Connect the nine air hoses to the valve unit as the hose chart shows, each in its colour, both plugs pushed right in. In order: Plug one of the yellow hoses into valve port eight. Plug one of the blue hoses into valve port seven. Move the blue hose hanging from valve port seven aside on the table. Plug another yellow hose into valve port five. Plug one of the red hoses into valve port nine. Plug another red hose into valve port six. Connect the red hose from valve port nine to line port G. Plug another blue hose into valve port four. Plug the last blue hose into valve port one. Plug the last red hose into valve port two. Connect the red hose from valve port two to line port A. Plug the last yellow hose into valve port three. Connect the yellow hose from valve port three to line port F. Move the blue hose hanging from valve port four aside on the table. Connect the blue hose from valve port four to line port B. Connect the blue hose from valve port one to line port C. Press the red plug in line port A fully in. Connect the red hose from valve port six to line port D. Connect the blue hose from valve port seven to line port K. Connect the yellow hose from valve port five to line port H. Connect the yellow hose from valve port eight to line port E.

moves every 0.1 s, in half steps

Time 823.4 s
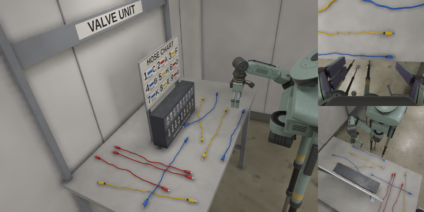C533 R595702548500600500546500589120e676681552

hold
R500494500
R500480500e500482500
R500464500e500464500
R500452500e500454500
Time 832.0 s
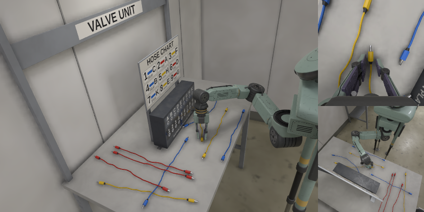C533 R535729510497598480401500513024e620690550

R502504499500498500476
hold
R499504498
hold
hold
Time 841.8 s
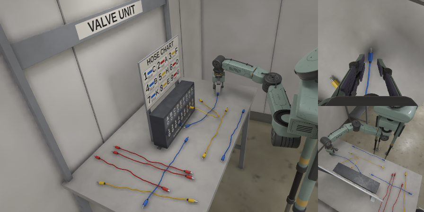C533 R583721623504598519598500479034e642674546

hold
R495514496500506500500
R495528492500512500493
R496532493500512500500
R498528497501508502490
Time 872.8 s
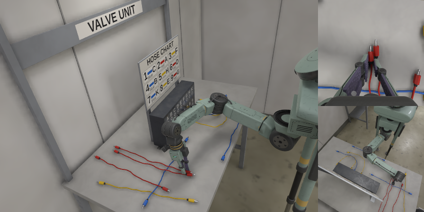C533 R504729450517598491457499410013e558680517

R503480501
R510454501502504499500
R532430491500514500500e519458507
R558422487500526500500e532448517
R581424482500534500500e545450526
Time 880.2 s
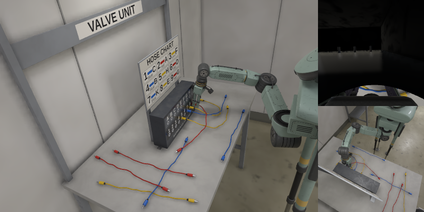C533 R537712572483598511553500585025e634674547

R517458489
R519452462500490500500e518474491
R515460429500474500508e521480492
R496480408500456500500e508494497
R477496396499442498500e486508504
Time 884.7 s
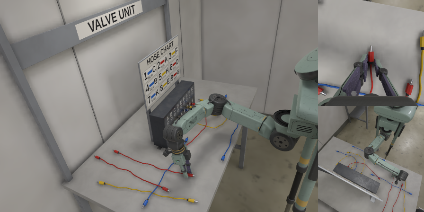C533 R506729444518598494466500406015e556679514

R500500500
hold
hold
hold
hold
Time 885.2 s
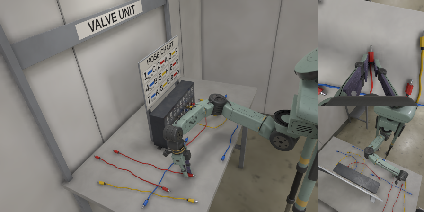C533 R506729444518598494466500406014e556679514

R502474499498502501500e504480500
R507446493498506501500e508466497
R523424481500514500500e510454494
R541414464500524500500e512450493
R561408450500532500500e516442492
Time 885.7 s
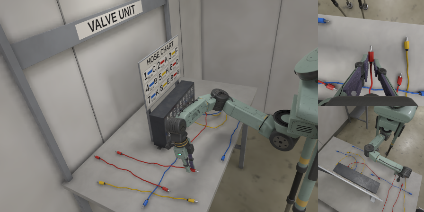C533 R511714440517598491456499410013e558670513

R574412441500536500500e520440490
R578416437499540498500e518448487
R579416434499544498500e508462483
R577418435498546497500e497476481
R577416435498548497500e491482475
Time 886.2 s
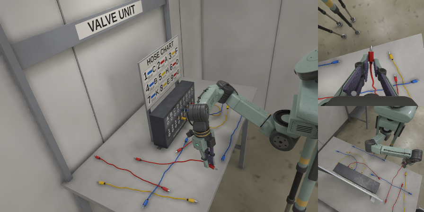C533 R531691423512598486426499433013e562658510

R574420437493550500500e490488476
R576418436488552503500e492490479
R576418436479554504500e493494485
R575418439469556503500e493502488
R576416448463556497500e491508494
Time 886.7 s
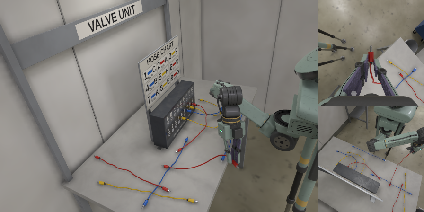C533 R551669407498595469403490476013e560655505

R575418469462556493500e493510500
R554448525474556493500e512514530
R527482580487558491500
R496512611500558488500
R478532615508558486500e577512584
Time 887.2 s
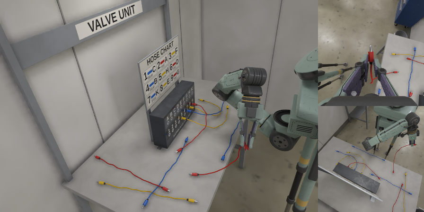C533 R562659417481588456405495530013e567658516

R469542616512560485500e591504580
R469544616515560486500e589504569
R469544619515560486500e582510559
R467544617512558485500e576514549
R468542615510558486500
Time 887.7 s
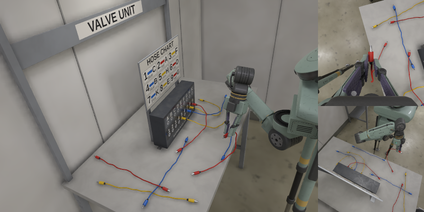C533 R554670447475594477434501575013e589662534

R470544618511558484500e577508536
R470544618511558484500e595488527
R469542616509556485500e588486520
R469540616505554492500e571506519
R469544619502552496500e560522521
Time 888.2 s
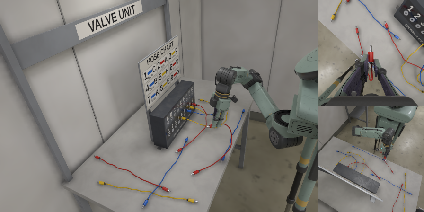C533 R547680475481598495476501597013e611663542

R469544619502550499500e554526518
R468544622502550499500e555518513
R466546623501548502500e562494501
R468546622501544502500e552494500
R467544625503542501500e531508504
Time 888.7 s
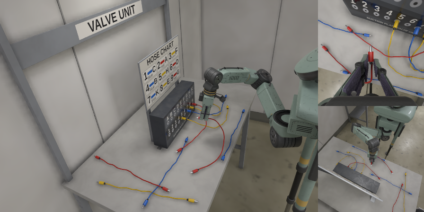C533 R539692507482598503521501598013e625666545

R468544622503538501500e511518507
R468544615503532501500e504520507
R471544601501526502500e497520507
R473548574501514502500e493522507
R478548547503506501500
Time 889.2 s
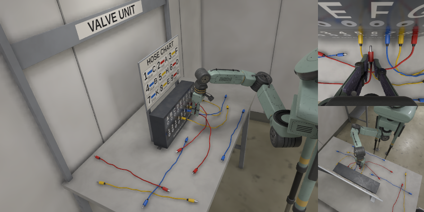C533 R530705538484598508550501587013e626671547

R483542525
R489530512
R493516504
hold
hold
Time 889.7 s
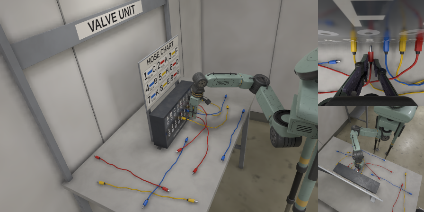C533 R528712541484598510550500586013e624675548

hold
R497500499
R494500502
R490500504
R489498505
R489498505
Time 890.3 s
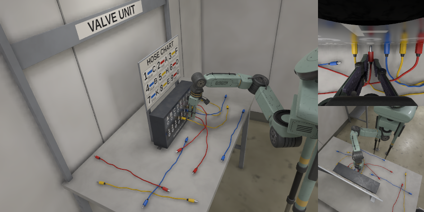C533 R526712542484598509550500586013e623675548

R489500505
R489500505
R492500505
R489500505
R485500507
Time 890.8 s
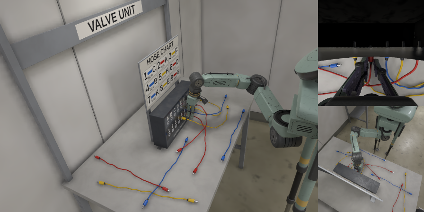C533 R524712543484598509550500586013e620675547

R484500508502502503500
R485500507
R485500510502500506500
R483500511
R490500506502500503500
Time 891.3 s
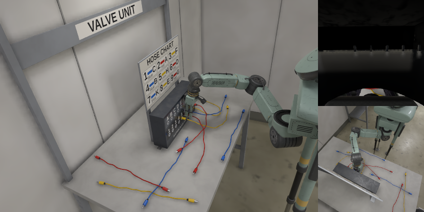C533 R522712544484598509551500586013e618675547

R498500501501500502500
R502500499500500500500e503492498
hold
hold
hold
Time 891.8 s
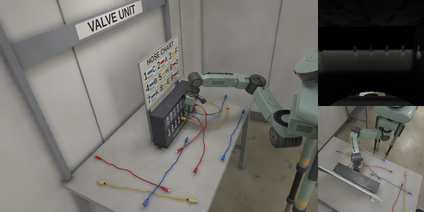C533 R522712544484598509550500586013e619674547

hold
hold
R502500499500500500512
hold
hold
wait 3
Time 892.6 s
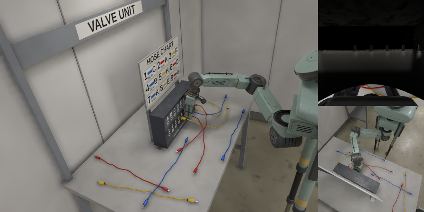C533 R522712544483598509550500586022e619674547

hold
hold
R502490499
R510470494
R515456479500496500500
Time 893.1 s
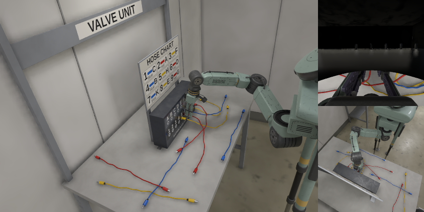C533 R523708543484598509550500586026e619673547

R514456451499486498500
R501472426498474497508e484482493
R476494406498456494500e458492493
R459510401498444494500e435506494
R454522404497436492500e424514491
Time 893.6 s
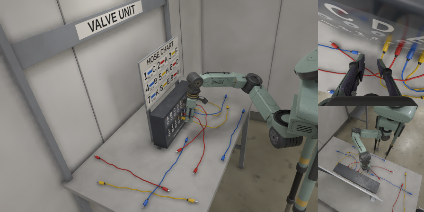C533 R519705521485599503516500599034e612671545

R456526407499434491500e423516487
R457528409499434491500e421520483
R457530409500436493500e421518479
R459532412501442494500e422514474
R464532424502452496500e431514473
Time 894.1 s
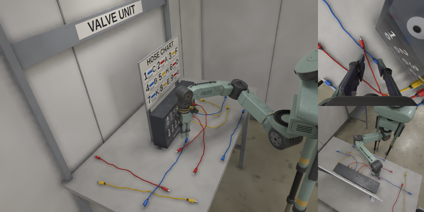C533 R507713497494600497460500591034e591675540

R470536436502464496500e446516477
R477538453501476497500
R488534474
R496522490
R499512498
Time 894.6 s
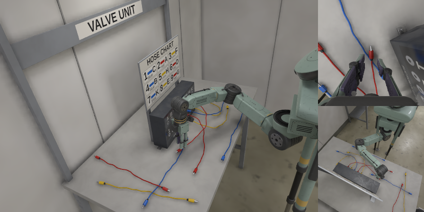C533 R503721489496600497447500585034e581679536

R500506500
hold
hold
hold
R501514502506494494500
R502528503510490486493
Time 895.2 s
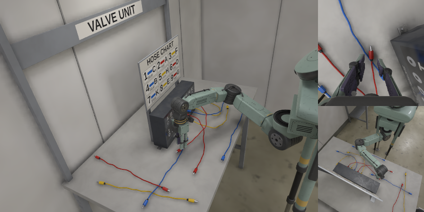C533 R504722489497600498446500584034e581680536

R499532503509490487500
R499526503506494491491
R501518502
R500512500
R500506500
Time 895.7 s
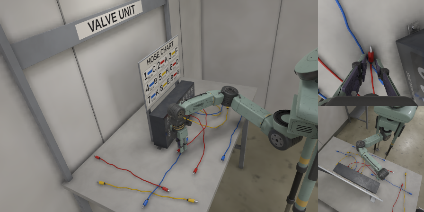C533 R504728490504600503441500581024e577681534

hold
R500502500500500500476
hold
hold
hold
